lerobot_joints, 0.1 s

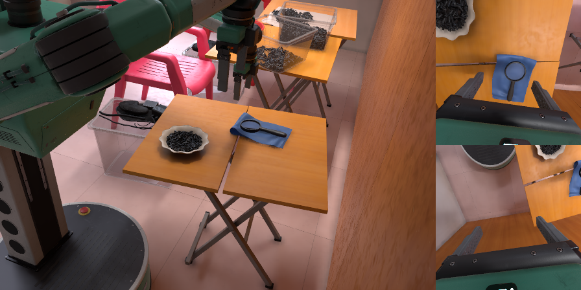R joints 119 5 -91 79 119 -97 76, 529 87 1077, 0 0 -100, 0 100 0, 110. L joints 75 93 -81 111 88 -84 14, 431 558 791, 0 0 -100, 8 100 0, 98. Torso joints 477. Camera 761 -674 1453, -26 77 -58, 93 36 6
{"right_j1.pos": 119.5, "right_j2.pos": 5.1, "right_j3.pos": -91.0, "right_j4.pos": 79.4, "right_j5.pos": 118.6, "right_j6.pos": -96.8, "right_j7.pos": 75.8, "right_grip.pos": 100, "left_j1.pos": 75.3, "left_j2.pos": 92.7, "left_j3.pos": -81.4, "left_j4.pos": 110.5, "left_j5.pos": 88.4, "left_j6.pos": -84.1, "left_j7.pos": 13.6, "left_grip.pos": 89, "t1.pos": 477.3}

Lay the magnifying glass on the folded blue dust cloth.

{"done": true}
